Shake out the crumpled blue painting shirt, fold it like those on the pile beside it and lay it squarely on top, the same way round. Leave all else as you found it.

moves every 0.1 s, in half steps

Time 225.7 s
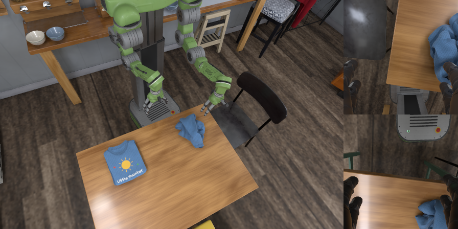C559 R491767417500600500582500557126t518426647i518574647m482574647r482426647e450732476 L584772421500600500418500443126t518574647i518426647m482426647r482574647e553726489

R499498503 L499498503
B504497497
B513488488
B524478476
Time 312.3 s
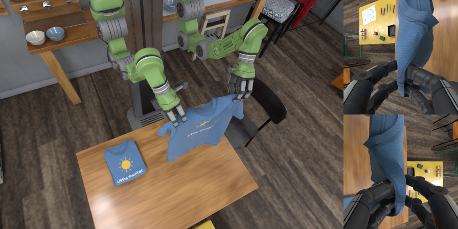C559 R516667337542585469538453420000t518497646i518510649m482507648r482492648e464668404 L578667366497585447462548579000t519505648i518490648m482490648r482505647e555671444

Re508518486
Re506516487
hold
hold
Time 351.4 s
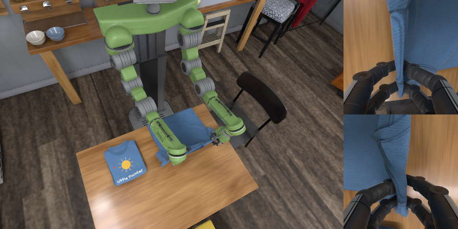C559 R520781336500598521543519412000t518497646i518510649m482507648r482492648e480728389 L584780366484598513458481589000t519505647i518490649m482493646r482504647e562729428

R505516488e506498494 L506516487498500497500e503504489
R506516487496500500500e503498493 L506516487497500495500e503506489
R507518484496500500500 L505518485
R507518484496500500500 L507518484498500497500
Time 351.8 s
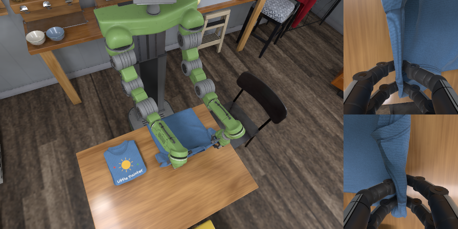C559 R522785332500598518543517411000t518497646i518510649m482507648r482492648e481727387 L586785363486598512457483589000t519505647i518490649m482493646r482504647e563730426

R507520484496500500500 L507518484495500496500
R509520483494500501500 L507520484
R510518485 L507520484498500497500
R508518486495500499500 L507518484497500495500
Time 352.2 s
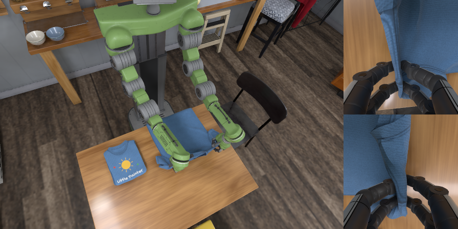C559 R524789328499599516542515411000t518497646i518510649m482507648r482492648e483728384 L588789359488599510457486589000t519505647i518490649m482493646r482504647e563731423

R505518485495500499500 L507518484497502495500
R505518485496498500500 L505516485
R506516487496498500500 L506516487498500497500
R506516490496500500500 L507516489497500495500
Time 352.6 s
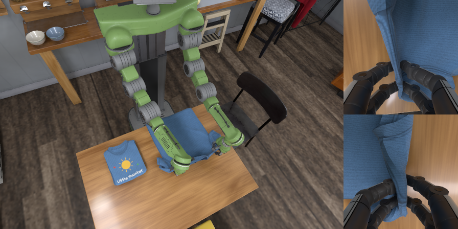C559 R526794325499599513543512411000t518497646i518510649m482507648r482492648e485728382 L590794355491599509457488590000t519505647i518490649m482493646r482504647e564731421

R506514490496500500500 L506512490
R504510491496500500500 L504510491496500498500
R503508493 L503508493
R501504497497500499500 L501504497
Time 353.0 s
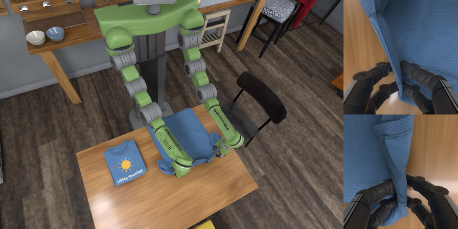C559 R527797322498599511543511410000t518497646i518510649m482507648r482492648e486727380 L591797353493599508457490590000t519505647i518490649m482493646r482504647e565731419

hold
hold
L498498504
hold
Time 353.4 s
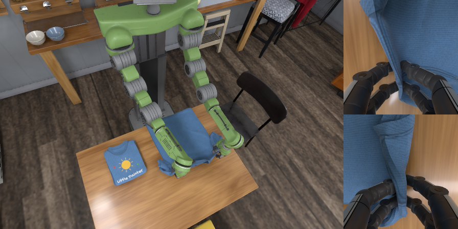C559 R527797322498599510543510410000t518497646i518510649m482507648r482492648e486728381 L591797352493599507457490590000t519505647i518490649m482493646r482504647e565731419

hold
R498498504 L498498504
hold
hold
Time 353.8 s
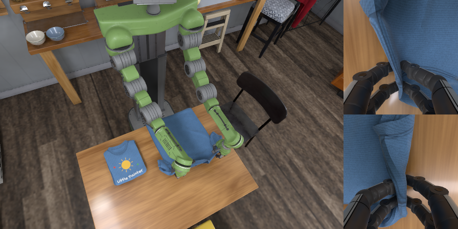C559 R527797322498599510543510410000t518497646i518510649m482507648r482492648e486728381 L591797352493599507457490590000t519505647i518490649m482493646r482504647e564731419

hold
hold
hold
hold
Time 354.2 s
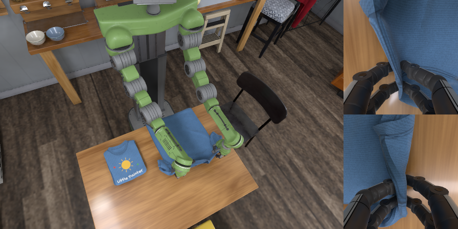C559 R527797322498599510543510410000t518497646i518510649m482507648r482492648e486728381 L591797352493599507457490590000t519505647i518490649m482493646r482504647e564731419

hold
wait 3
R498498501 L500498500499500498500
R499498498497500499500 L501498495
R501498497496500498500 L502498492496500498500
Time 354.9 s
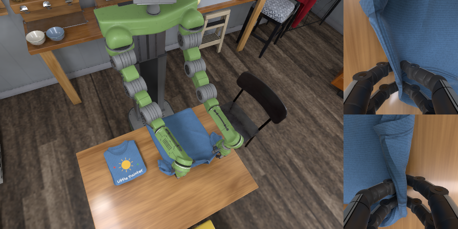C559 R527797321499600509543509410000t518497646i518510649m482507648r482492648e486728381 L591797352493600507457491590000t519505647i518490649m482493646r482504647e565730418

R501500497496500498500 L504498491
R500500496496500498500 L505500488496500498500
R500500493496500498500 L505498488495500499500
R500500493495500499500 L503500489495500499500
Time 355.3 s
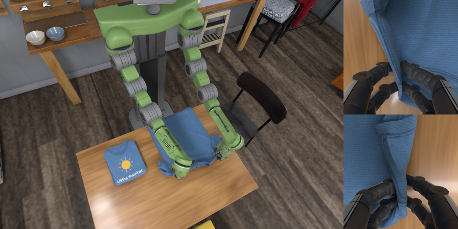C559 R528797320500600507543506410000t518497646i518510649m482507648r482492648e486729381 L593797349495600504457494590000t519505647i518490649m482493646r482504647e565729417

R501498495495500499500 L504500491496500498500
R501498497496500498500 L504498491496500498500
R499500498 L503498493496500498500
R498500501
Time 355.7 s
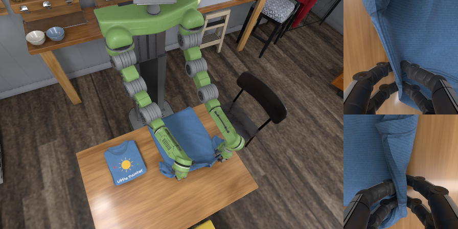C559 R528798318501600504543503410000t518497646i518510649m482507648r482492648e486729381 L594798346496600502457497590000t519505647i518490649m482493646r482504647e565728416

L498498501
R499496503497500499500
hold
hold
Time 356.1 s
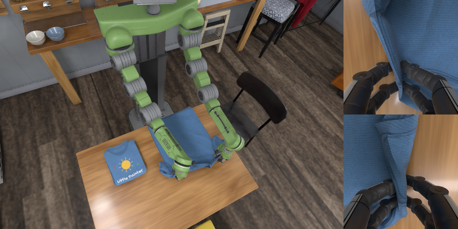C559 R529797318502600503543502410000t518497646i518510649m482507648r482492648e485730381 L594798346496600502457497590000t519505647i518490649m482493646r482504647e565728416

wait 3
Rt500527483i500457470m500461472r500540471 Lt499471482i500543471r500463473
Rt500520488i500465478m500468480r500533479 L499496503499500498500t499478487i500535479m500529483r500471481
R498498501497500499500t500503496i500485491m500489493r500512492 L499496503496500498500t499495495i500514492m500510495r500491494
Rt500498500i500495498m500498499r500503498 Lt499501499i500505497m500501500r500501499
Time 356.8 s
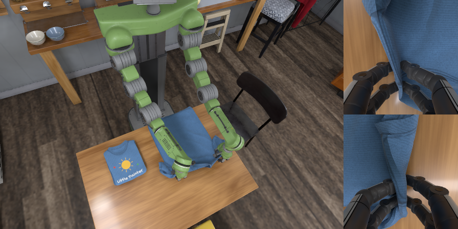C559 R529797318502600503543502410000t518496646i518510649m482507647r482491648e485730381 L594797345497600500457498590000t519506647i518490649m482493646r482505647e565729417

R500498500497500499500t500491500i500502498m500505499r500496498 L499498503499500498500t499507499i500497497m500494500r500508499
R502496499496500500500t500494501i500499498m500503500r500499499 L500496500498500497500t499504500i500500498m500497500r500503499
R500496500t500489500i500506498m500508499r500494498 L498496501t500509500i500494499m500491500r500508499
R500496500497500499500t500497501i500503500m500504500r500498500 L498496501496500498500t500504500i500497500m500496500r500504500
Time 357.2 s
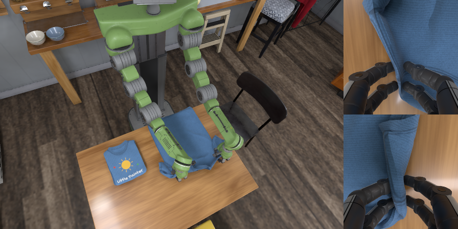C559 R529797317502600501543500410007t518488647i518510646m482511647r482489646e485731382 L594797345499600499457500590007t518512646i518489646m482489646r482511646e565730417

R499494498496500500500t500494500i500507500m500507500r500493500 L500496500496500498500t500507500i500492500m500492500r500508500
R499494498496500500500t500498500i500504500m500503500r500496500 L500496500498500497500t500502500i500496500m500497500r500503500
R500496500495500499500t500493499i500509500m500508500r500491500 L499494498498500497500t500507500i500491500m500492500r500507500
R502496499t500498500i500503500m500502500r500498500 L497494499496500498500t500503500i500496500m500497500r500503500
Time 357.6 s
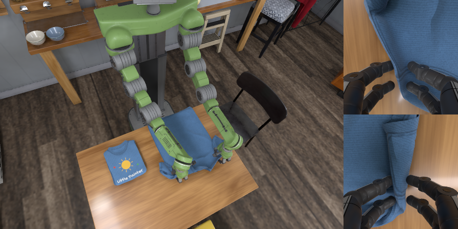C559 R529797316502600497543497410019t518482647i518517646m482517646r482482646e485732383 L595797344501600497457503590020t518518646i518482646m482482646r482518646e564731418

R501496497497500499500t500494500i500507500m500507500r500494500 L498494501496500498500t500508500i500492500m500492500r500508500
R501492497496500500500t500497500i500503500m500503500r500497500 L500494500t500503500i500497500m500497500r500503500
R501490497t500492500i500508500m500508500r500492500e502508499 L500492500496500498500t500507500i500493500m500492500r500508500e503490493
R502486496496500498500t500498500i500502500m500503500r500497500e501504497 L501486497t500502500i500497500m500497500r500503500
